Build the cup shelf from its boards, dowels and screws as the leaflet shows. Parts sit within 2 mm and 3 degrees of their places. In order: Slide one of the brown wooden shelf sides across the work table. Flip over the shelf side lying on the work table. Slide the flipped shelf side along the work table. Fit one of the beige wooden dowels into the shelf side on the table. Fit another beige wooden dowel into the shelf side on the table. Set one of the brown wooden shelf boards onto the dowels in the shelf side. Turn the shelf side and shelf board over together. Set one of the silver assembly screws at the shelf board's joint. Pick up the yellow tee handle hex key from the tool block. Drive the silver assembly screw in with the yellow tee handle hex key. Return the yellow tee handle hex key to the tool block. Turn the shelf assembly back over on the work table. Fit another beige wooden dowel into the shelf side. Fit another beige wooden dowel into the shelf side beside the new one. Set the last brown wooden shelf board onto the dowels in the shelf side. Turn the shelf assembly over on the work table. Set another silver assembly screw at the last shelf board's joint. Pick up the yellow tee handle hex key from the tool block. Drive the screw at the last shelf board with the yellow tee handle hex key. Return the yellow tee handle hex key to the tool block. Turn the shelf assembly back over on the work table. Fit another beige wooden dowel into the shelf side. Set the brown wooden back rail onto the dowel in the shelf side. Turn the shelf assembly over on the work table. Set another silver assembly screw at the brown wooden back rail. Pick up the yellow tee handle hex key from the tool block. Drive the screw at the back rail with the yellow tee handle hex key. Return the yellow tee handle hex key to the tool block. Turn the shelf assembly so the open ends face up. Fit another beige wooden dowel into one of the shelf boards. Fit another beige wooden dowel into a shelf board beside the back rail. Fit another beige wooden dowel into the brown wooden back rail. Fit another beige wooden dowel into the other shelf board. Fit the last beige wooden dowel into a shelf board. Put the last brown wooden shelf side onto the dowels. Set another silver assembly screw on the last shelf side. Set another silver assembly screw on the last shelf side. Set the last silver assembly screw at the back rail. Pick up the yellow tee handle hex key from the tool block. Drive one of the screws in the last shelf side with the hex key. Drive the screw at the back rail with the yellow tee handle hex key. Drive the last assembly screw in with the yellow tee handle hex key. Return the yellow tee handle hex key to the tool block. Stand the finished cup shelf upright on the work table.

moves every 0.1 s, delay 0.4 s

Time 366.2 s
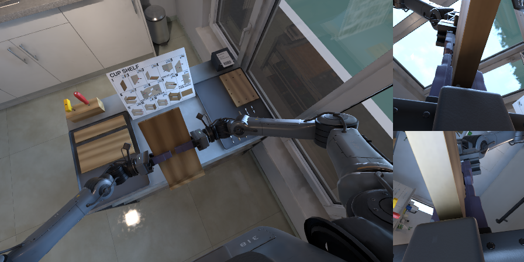C571 R474669292408500461526425439020e599621294 L470670290592501539474575561021e383617204

R495503501484500494500 L496504501485500493500
R496503501484500494500 L496503501485499493500
R495503501484500494500 L496504501484499493500
R495504501484500494500 L496505501484500492500
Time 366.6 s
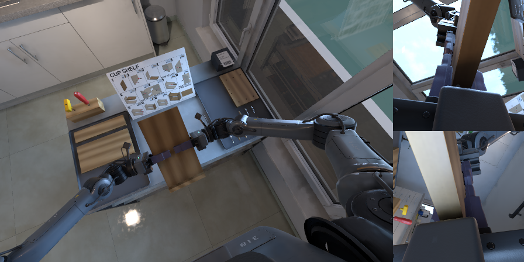C571 R473670293408500461520414453020e598623293 L469670290592501539480586547021e383618203

R495503501484501494500 L496504501484500492500
R495503501484500494500 L496504501484500493500
R494504502484500494500 L495504502484499493500
R494504501484500494500 L495505501484499493500
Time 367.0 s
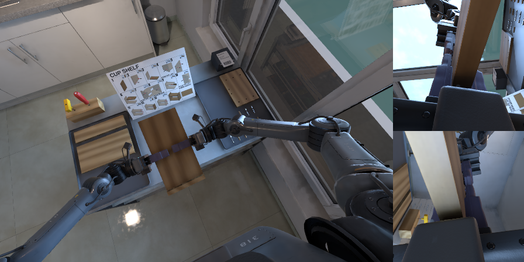C571 R471672293408500460511404475020e595625292 L467672290592501539489596524021e385619202

R495505501484501494500 L496505501484500493500
R496506501484501494500 L496506501484500493500
R496507501484501493500 L496507501484499492500
R495508501483501493500 L496508501484499492500
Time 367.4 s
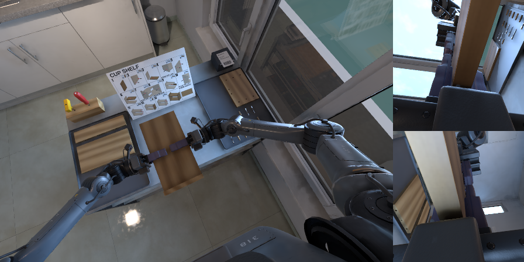C571 R469674293408500460501400500020e592628291 L465674291592500539500600500021e386621202

R496509501483501494500 L497509501484499493500
R496508502483501494500 L497509501484499493500
R496508501483501493500 L497509501484499492500
R496507501483501493500 L497509501484500493500
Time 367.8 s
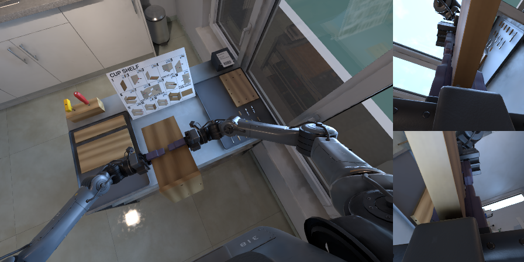C571 R467678293408500461490403524020e589630289 L463677291592500538510597476021e387623202

R496507501483501493500 L497509500484500493500
R495507501483501493500 L496510500484499493500
R496508501484501494500 L496510500484499494500
R496507501484501494500 L496509501485500494500
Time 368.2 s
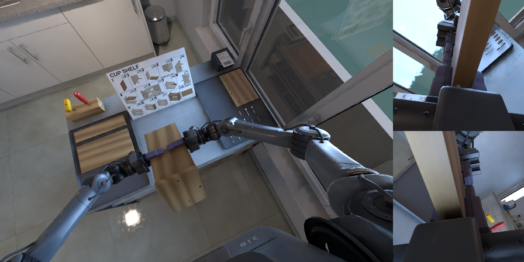C571 R466682293408500461480414547020e585633288 L461681291592500539520586453021e390625203

R496508501484501494500 L496510501484500494500
R497508501484501494500 L496510501484499494500
R497508501483501493500 L496510501483499493500
R496508501483501493500 L495510501483499493500
